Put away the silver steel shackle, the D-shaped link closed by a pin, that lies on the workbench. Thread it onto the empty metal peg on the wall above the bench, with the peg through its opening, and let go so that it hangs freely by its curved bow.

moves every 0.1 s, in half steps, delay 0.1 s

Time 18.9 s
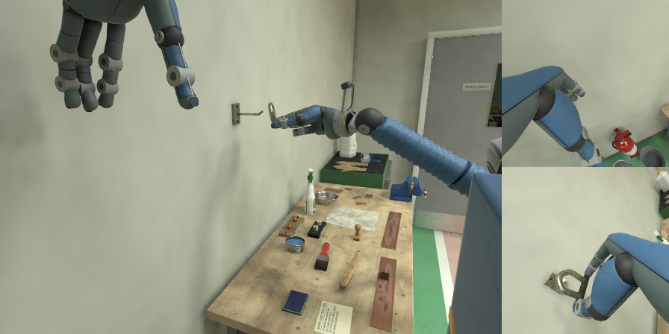C516 R523534528403515517517500599045t526526698i527621700m511572601r481569590e666580438 L454502376500600500590500456154t526517696i537333699m507332700r478332694e475444249

hold
hold
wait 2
R490496500500500503500
R480498507500500507500t505532494e490482517
R465500517500500510500e487472525
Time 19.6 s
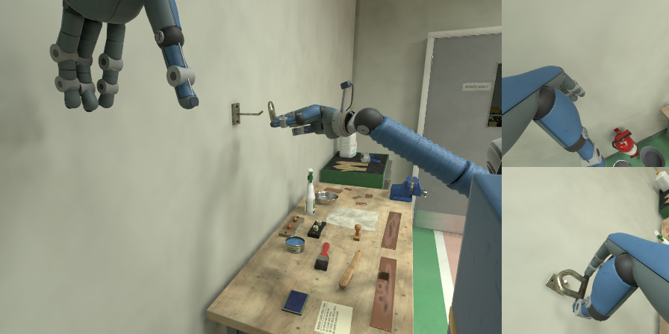C516 R522534529403514517517500598045t526526698i527621700m511572601r481569590e666580438 L454502376500600500590500456154t526517696i537333699m507332700r478332694e475444249

R456500522502500511500e479472529
R449502525501500508500e470474535
R445502524e460470540
R442502525e464454546
R442502525e467438548
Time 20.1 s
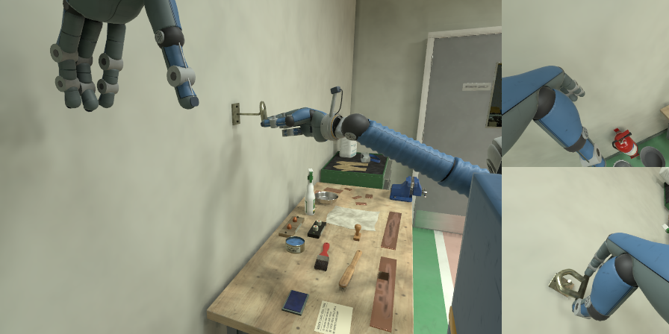C516 R513535534402509517517500599045t528526698i527621700m511572601r481569590e662575443 L454502376500600500590500456154t526517696i537333699m507332700r478332694e475444249

R449506522e468440544
R460510518e471458533
R476518509e477478521
R489520505
R500520500
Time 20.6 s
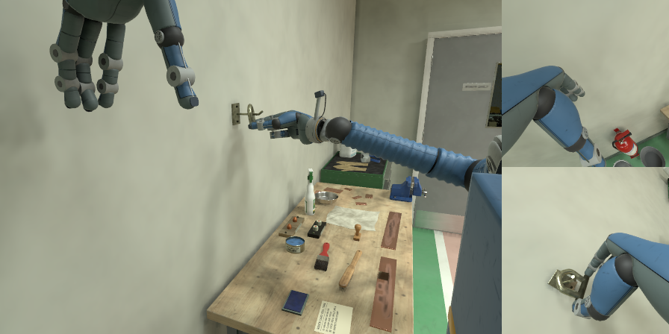C516 R503537539402508516517500599045t528526698i527621700m511572601r481569590e657567450 L454502376500600500590500456154t526517696i537333699m507332700r478332694e475444248

R504514498
R504506495
hold
Rt502532494
hold
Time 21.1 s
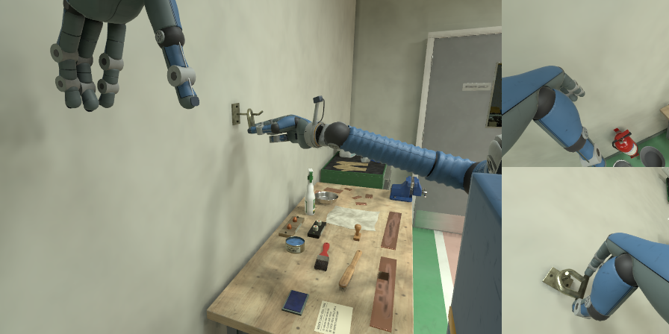C516 R502541539402508517517500599045t528526698i527621700m511572601r481569590e657569449 L455502376500600500590500456154t526517696i537333699m507332700r478332694e475444248

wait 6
R504496495t501516498i502484498
Rt499500500i500499500
Rt500499500i500501500
Rt500498500i500502500
Rt500497500i500503500
Rt500492500i500507500m500499505r500498504
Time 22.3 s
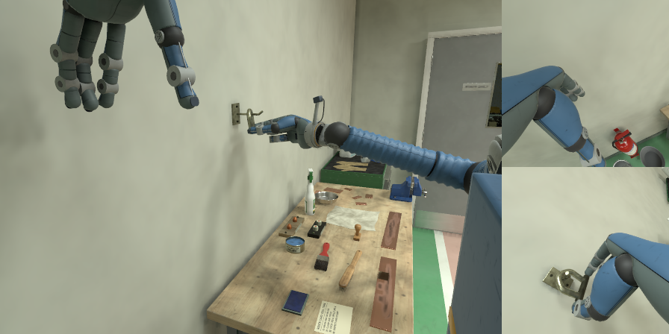C516 R502541539402508517517500599049t528523698i526624700m511572601r481569590e657569449 L455502376500600500590500456154t526517696i537333699m507332700r478332694e475444249

Rt499492500i500510500m500499509r500497509
Rt499496500i500505500m500500509r500496510
Rt499500500m500500510r500499509
Rm500499508r500499507
R508496493t500493500i500508500m500499507r500500505
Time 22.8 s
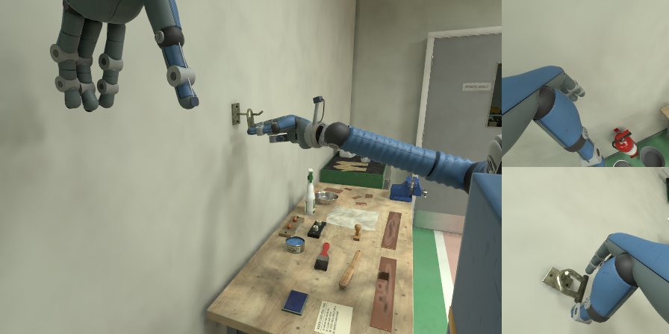C516 R502541539402508517517500599059t526517698i526632700m511571614r481565602e657569449 L455502376500600500590500456154t526517696i537333699m507332700r478332694e475444249

R519496491t500488500i500513500
R538500488m500500502
R561502485r500500501
R581506480
R601506477e562526446
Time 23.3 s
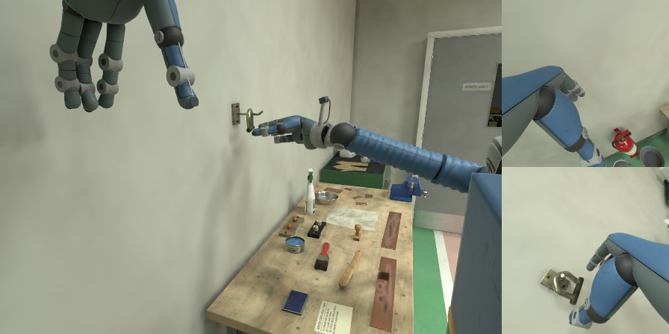C516 R508542538402509517517500598076t526505698i526645700m511570619r481565606e660571447 L454502376500600500590500456154t526517696i537333699m507332700r478332694e475444249

R607508476e567522440
R603506479e564514443
R587506482e554508450
R568504485e543502462
R545502489e528498476
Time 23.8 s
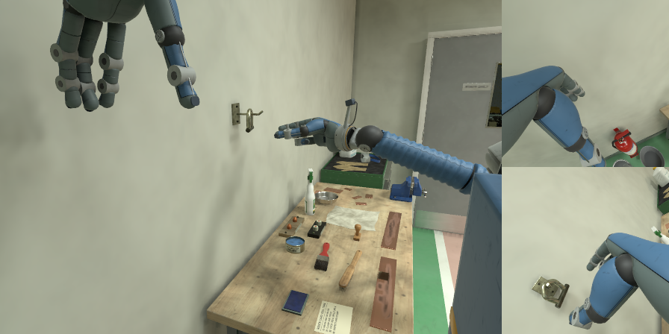C516 R528544534402509517518500598077t526505698i526645700m511570619r481565607e673577434 L455502375500600500590500456154t526517696i537333699m507332700r478332694e475444249

R526498492e513496489
Re503496500
hold
hold
hold
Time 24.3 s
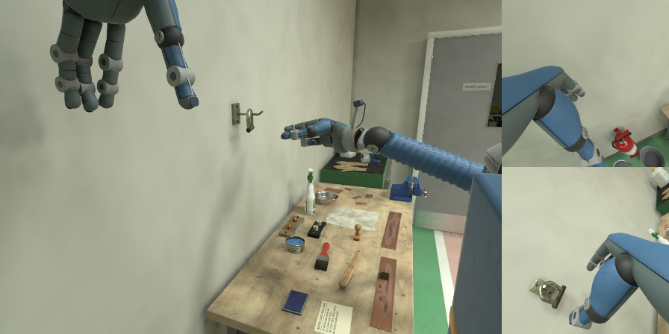C516 R532545534402509517517500599077t526505698i526645700m511570619r481565607e677577430 L454502376500600500590500456154t526517696i537333699m507332700r478332694e474444249

hold
hold
hold
R501496496
hold
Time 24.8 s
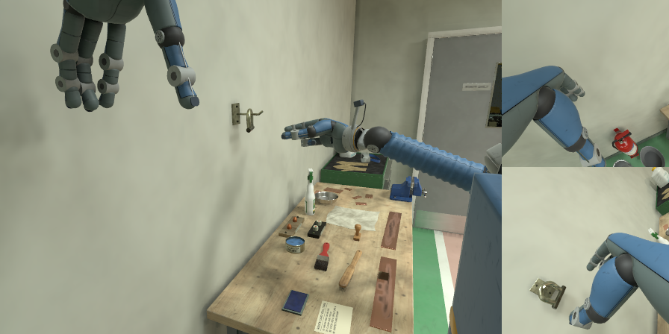C516 R532545534402508517517500599077t526505698i526645700m511570619r481565607e677577430 L455502376500600500590500456154t526517696i537333699m507332700r478332694e475444249

done
